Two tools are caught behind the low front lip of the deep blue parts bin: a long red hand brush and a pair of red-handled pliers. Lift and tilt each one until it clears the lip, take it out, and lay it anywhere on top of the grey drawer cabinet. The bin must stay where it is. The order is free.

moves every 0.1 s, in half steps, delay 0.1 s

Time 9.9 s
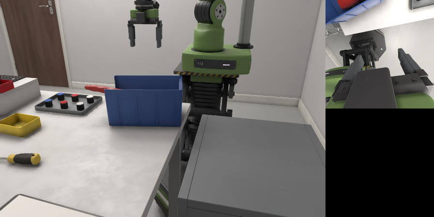C524 R482548502500600500403500526094e523444525

R501498502
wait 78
R490502489500506500497
R479506475498514501490
R469508464499522503500
R464510457497528503495
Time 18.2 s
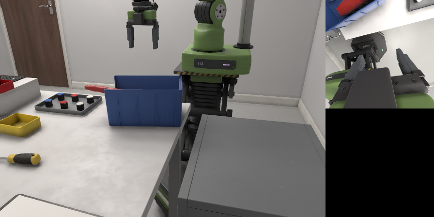C524 R480549499500600500405500531086e521446524

R464510455497532503500
R463510460498534505496
R466508461498536505500
R468508462495536504496
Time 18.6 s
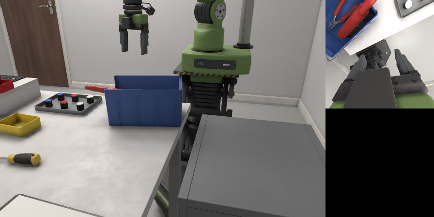C524 R471552489497600499416498554077e515450518

R469508464495536504500
R468508467498536505497
R468508462498534505500
R467510460497534503496
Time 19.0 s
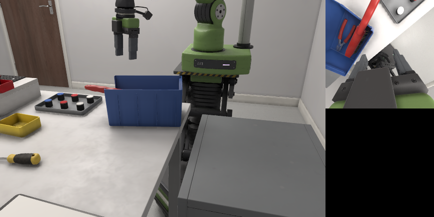C524 R464554481494600498434497575070e510454513

R463512460497536503500
R461512459498536505496
R464514457498536505500
R467514460496536506495
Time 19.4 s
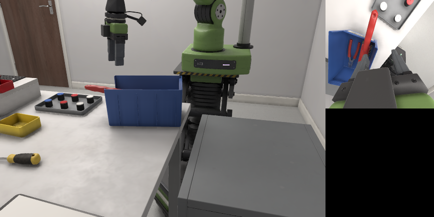C524 R457556473491600498452497588062e505461507

R469516466496536506500
R473516469497534503496
R476520472497534503500
R478522478498536505494
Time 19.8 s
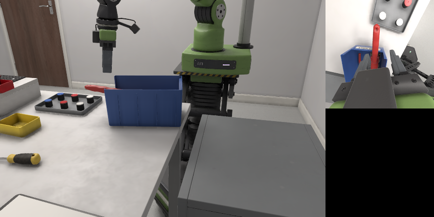C524 R450561464488599499480498598053e500469502

R484524484498534505500
R490526489497528503500
R496528495497518503500
R497526499499508503500
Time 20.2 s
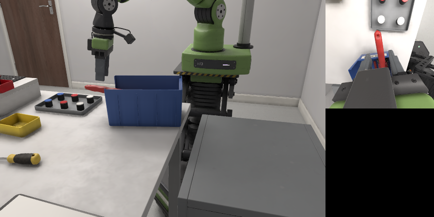C524 R447567460486599501503500600047e497475498

R501516502
hold
hold
hold
hold
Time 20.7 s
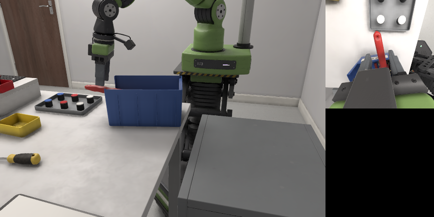C524 R447570460485599501505500600047e497477497

hold
R501496502
R501494504
hold
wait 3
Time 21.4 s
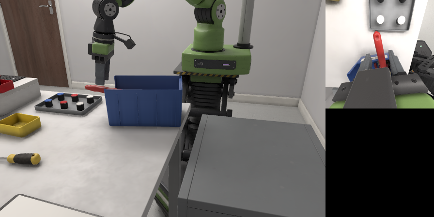C524 R447570461485599501505500600047e497477497

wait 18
R505510502
R507522502500502500500
R507532502
R505532502
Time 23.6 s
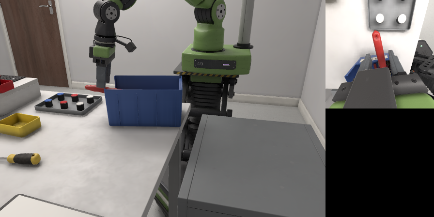C524 R447573461485599501506500600047e496478496

R503530501
R501524502
R501512502
hold
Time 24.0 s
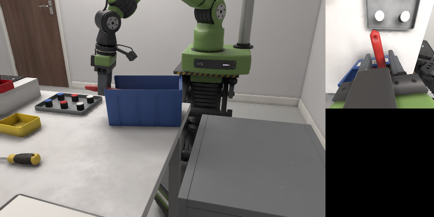C524 R448579461485599501506500600047e495482495

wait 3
R501498502500500500460
R501498502500500500460
R501498502500500500460
hold
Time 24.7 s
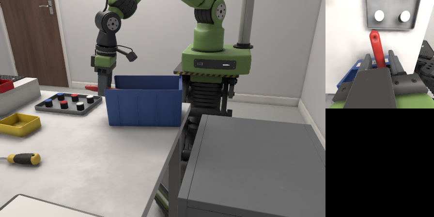C524 R448579461485599501506500600043e495482495

R503498501500500500464
hold
hold
hold
hold
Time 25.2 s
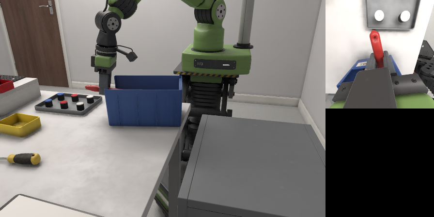C524 R448579461485599501506500600022e495482495

hold
R500480500499500498500
R500460500499500496500
R503432501498500488500
R507414502499500477500
R507404502499500471500
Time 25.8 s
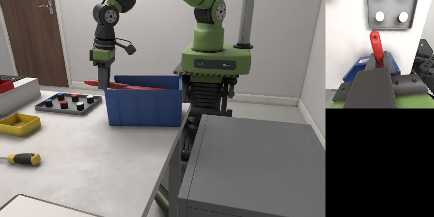C524 R448572461489599501506500600022e495479497

R507408502497500473500
R505426502497500480500
R505448502500500487500
R503474503
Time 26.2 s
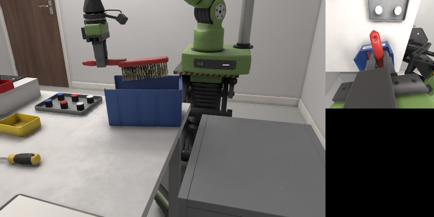C524 R449554461506600499506500600022e493477501

R503490501
R503496501499500498500
hold
R503494501
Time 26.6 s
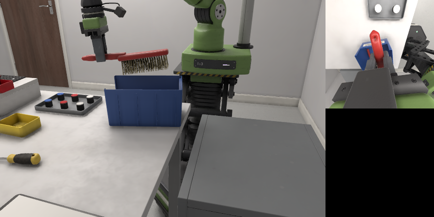C524 R449551461508600500506500600022e493477501

R509482497
R518470492
R540464480
R562466466500500500500
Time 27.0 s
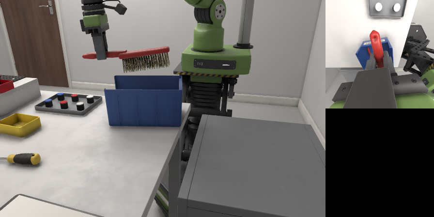C524 R451549460508600500506500600022e494476501

R579474454
R588484449500500500500
R592492448500500500500
R590496448501500502500
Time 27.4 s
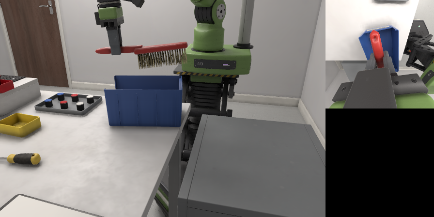C524 R466544450507600500506500600022e503469498

R590500448
R590506448500498500500
R588514449500498500500
R588520449499500503500
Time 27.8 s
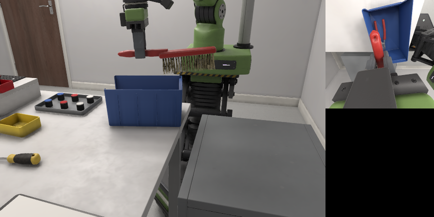C524 R485545439505600500506500600022e512467493

R586528449
R585532452501500502500
R581536451
R579542454498498501500
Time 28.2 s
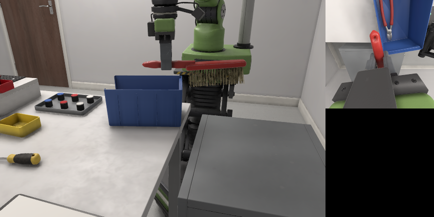C524 R503551428502600500507500600022e521470485

R576546455499498503500
R576548457
R576552455500500500500
R574554456500500500500
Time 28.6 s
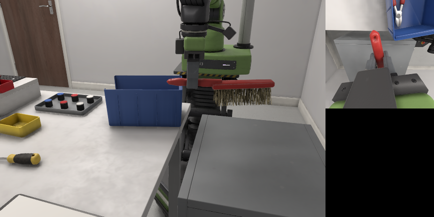C524 R520562418499600500506500600022e530478476

R571558459
R567560462498498501500
R559560467498498501500
R544556474498500501500
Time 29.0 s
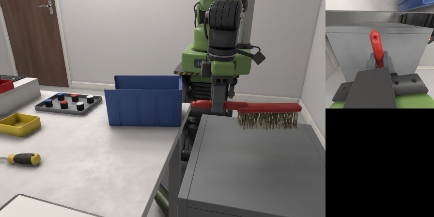C524 R535575408497600501506499600022e541492467

R525548485
R509536495
R502526499
R501518502
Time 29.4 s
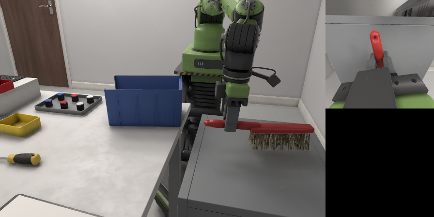C524 R542586404496600501506500600022e546503463

R499510503
hold
hold
hold
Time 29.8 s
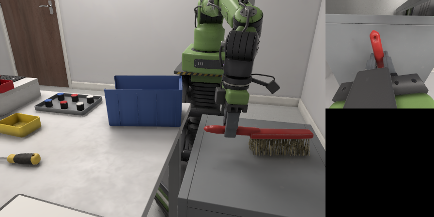C524 R542589404496600500506500600022e546505463

R499496503500500500500
hold
R501496504500500500523
R501496504
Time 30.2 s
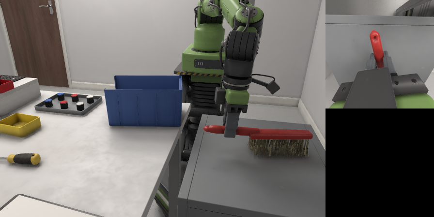C524 R541589404495600500506500600022e547505463

hold
hold
hold
hold
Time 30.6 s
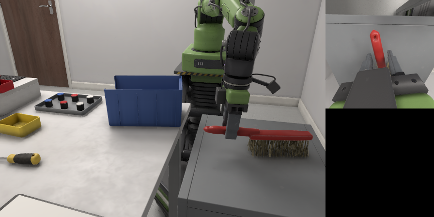C524 R542589404495600500506500600045e547505463

R499498503
hold
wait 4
R497498503
hold
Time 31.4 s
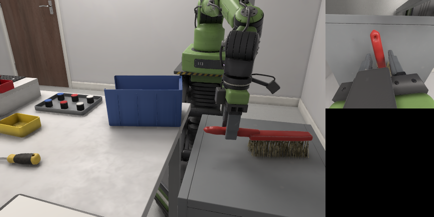C524 R542589404496600500506500600045e547505463

hold
R499496504
R499492504
R501474502
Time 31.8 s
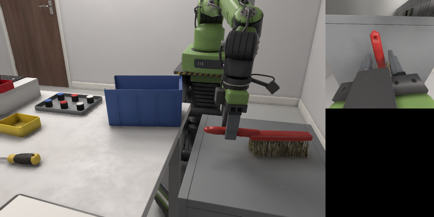C524 R542589405496600501506500600045e546505463

R500452500499500498503
R496432506499500496500
R486420513499502498497
R467418526
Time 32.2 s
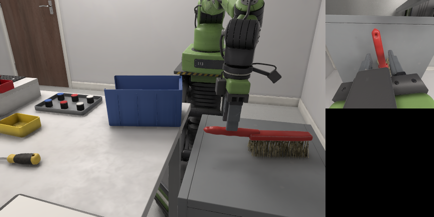C524 R542581404497600500506500600045e546499464

R450426538499502498492
R431442551
R421456559501502497500
R416470563
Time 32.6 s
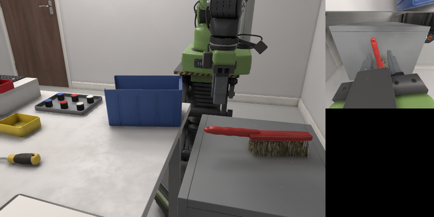C524 R534567410498600499507501600040e537483471

R414478563502502499500
R414482565500504500500
R414484565499504498496
R414484563
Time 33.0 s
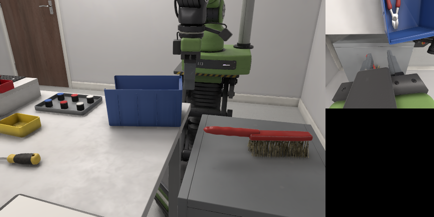C524 R514561424498600500509501600040e525473481

R412486564501502497495
R414494563501502497505
R418506562
R426526557500504500500
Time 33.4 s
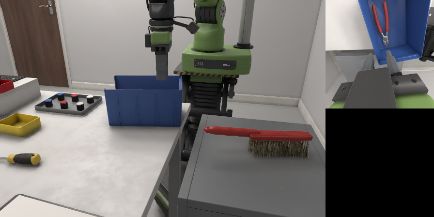C524 R495559437500600500511500599035e514468490

R438544548499504498497
R455568534499502498507
R470586523500502500500
R486590513500502500500
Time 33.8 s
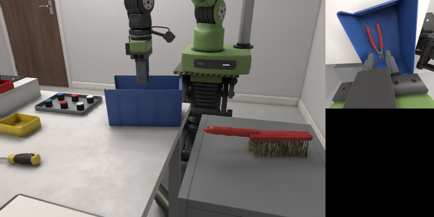C524 R482569447501600500513500599032e505471494

R494582506
R499562503
R501540502498500501503
R503518501
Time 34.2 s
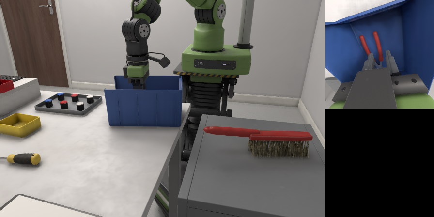C524 R480585449501600500514500599032e500482490

R501504502500500500496
hold
hold
R501498502500500500506
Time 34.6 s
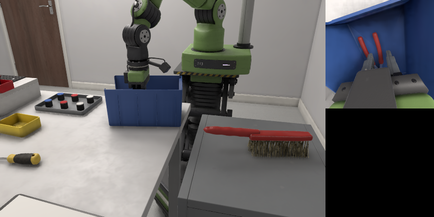C524 R480589449501600500514500599035e499484489

hold
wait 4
R502496499
hold
R502498499
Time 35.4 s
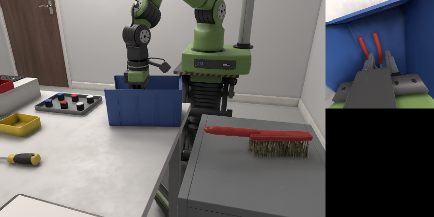C524 R480589448501600500514500599031e500484489

hold
hold
R498514505499500503500
R496530506
R497536503501500502500
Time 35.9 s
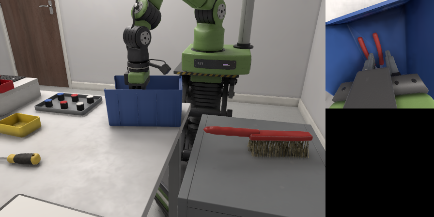C524 R480591449500600500514500599031e499484489

R498530501
R501518502
hold
R501498502
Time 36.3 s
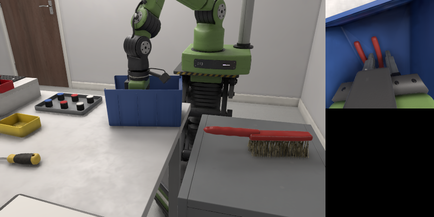C524 R479597449500600500514500599031e498489487

hold
R501498502500500500470
hold
hold
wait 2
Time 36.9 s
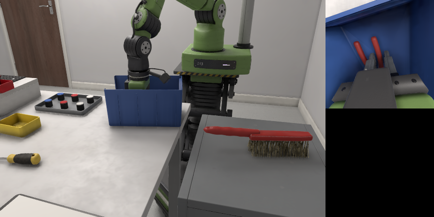C524 R479597449500600500514500599018e498489487

hold
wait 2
R499482503
R498464501499500498500
R496442501498500494500
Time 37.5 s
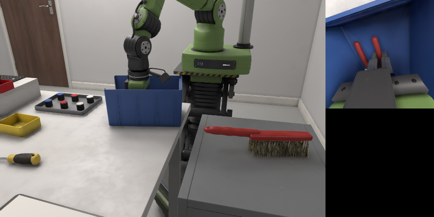C524 R479596449500600500514500599014e499488487

R494424502498500488500
R491404503498500482500
R490392501499500477500
R492392503499500477500
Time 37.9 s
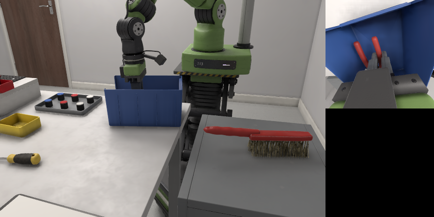C524 R478584449506600499514500599014e498480492

R494400502499500479500
R496422501499500484500
R496448501
R499474503499500496500
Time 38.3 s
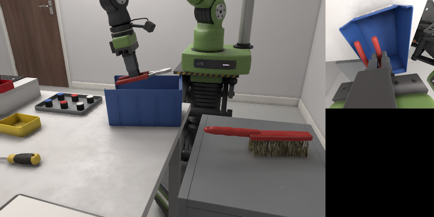C524 R476563449521598499513499599014e497475498

hold
R501496502
hold
R503494501
R508482499
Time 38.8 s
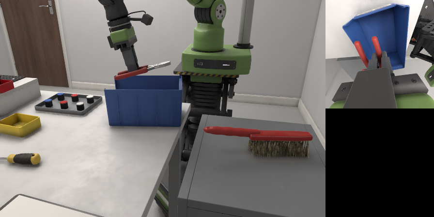C524 R476558449523597498513499599014e497475499

R518468498501500502500
R545462495501500504500
R573466492499500504500
R595478487499500504500
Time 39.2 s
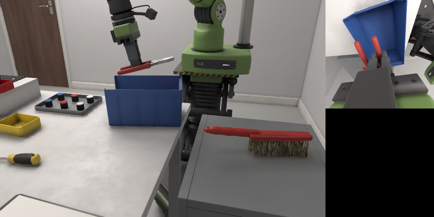C524 R480554448522598498513499599014e500471500

R605488485501500504500
R607500485502500506500
R607510485500500506500
R607520485500500506500
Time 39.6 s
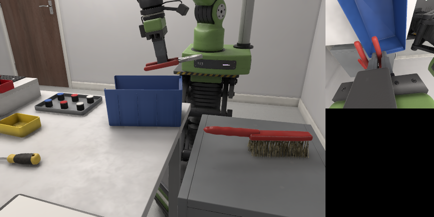C524 R501552445518598499514498599014e510463500

R603528486501500508500
R599536485499500509500
R595542487498500507500
R593548487500500506500
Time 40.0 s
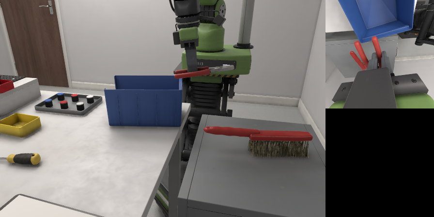C524 R523558442511599499514499599014e518462494

R589556489500500506500
R585562488500500506500e534542446
R579568490499500504500
R571576491499500504500
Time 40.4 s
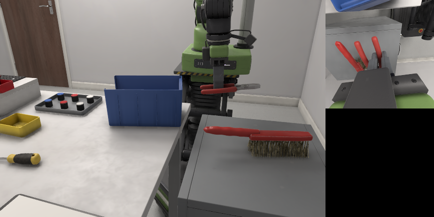C524 R543571439506600500514499599014e526468484

R563582493500500506500
R547584495500500506500
R529582499499498504500
R513568500
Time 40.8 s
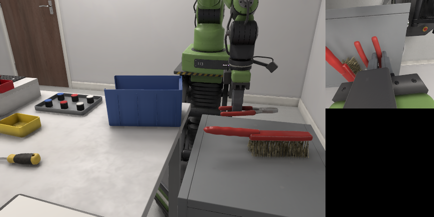C524 R556589437502600501514499599014e535481472

R504548501498500501500
R500532500
R499522503
R499510503
